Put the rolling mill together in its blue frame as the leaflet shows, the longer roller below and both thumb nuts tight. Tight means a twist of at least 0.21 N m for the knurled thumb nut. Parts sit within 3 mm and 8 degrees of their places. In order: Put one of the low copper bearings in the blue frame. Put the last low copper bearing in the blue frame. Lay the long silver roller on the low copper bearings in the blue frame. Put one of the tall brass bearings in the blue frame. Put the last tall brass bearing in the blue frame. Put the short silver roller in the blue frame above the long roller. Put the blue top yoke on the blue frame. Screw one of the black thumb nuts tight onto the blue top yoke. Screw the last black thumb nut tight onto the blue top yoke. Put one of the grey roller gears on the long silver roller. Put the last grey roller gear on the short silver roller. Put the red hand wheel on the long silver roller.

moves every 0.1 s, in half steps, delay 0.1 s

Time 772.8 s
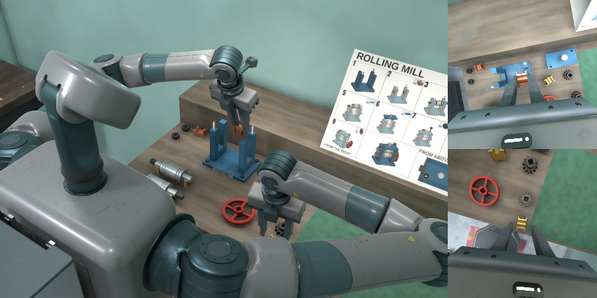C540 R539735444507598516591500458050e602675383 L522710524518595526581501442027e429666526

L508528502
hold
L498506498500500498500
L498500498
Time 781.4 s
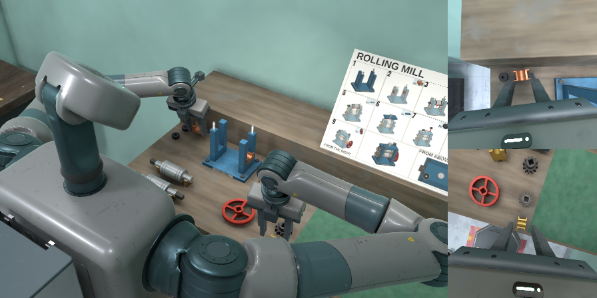C540 R539735444507598516591500458050e602675383 L486745568517593533589500454041e390684527

hold
hold
hold
L492500490500492500500
L487500481500482500500
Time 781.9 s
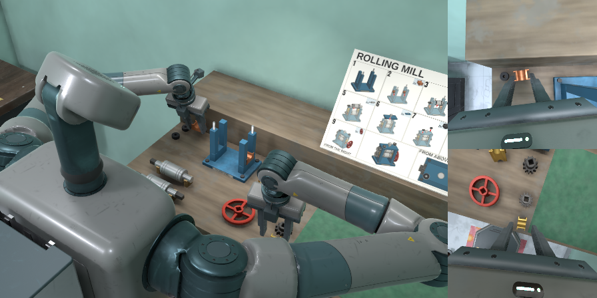C540 R539735444507598516591500458050e602675383 L486743568517593533589500454041e390683527

L479502469498472500500
L476502463498464500500
L470506457498458500500
L470508455498454502500
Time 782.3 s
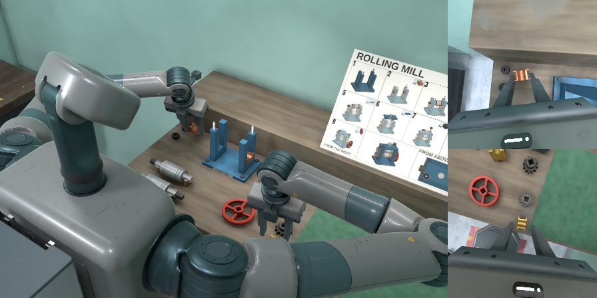C540 R539735444507598516591500458050e602675383 L483743564513593535594500466041e389684527

L470508455498454502500
L470506455498454502500
L470506453500454500500e520514497
L470504453502454500500e520514497
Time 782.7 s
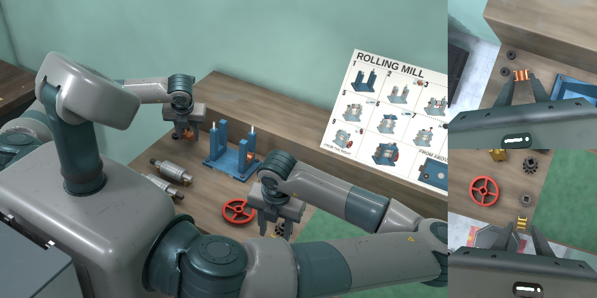C540 R539735444507598516591500458050e602675383 L479745558505593536599500488041e390686526

L472504453504456500500e522514497
L472506453504456500500
L476510459502462502500
L479516467502470502500e518508499
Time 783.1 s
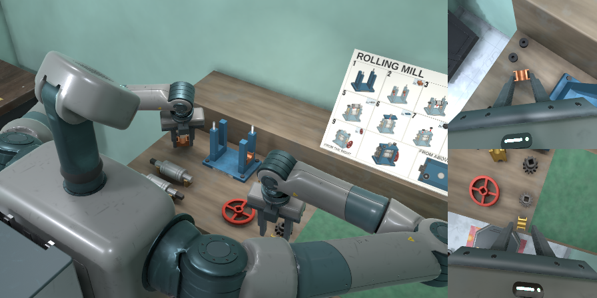C540 R539735444507598516591500458050e602675383 L474746550494593537598499517041e392688525

L485520479500482502500e514500501
L491522488e508494502
Le506494502
L498508496
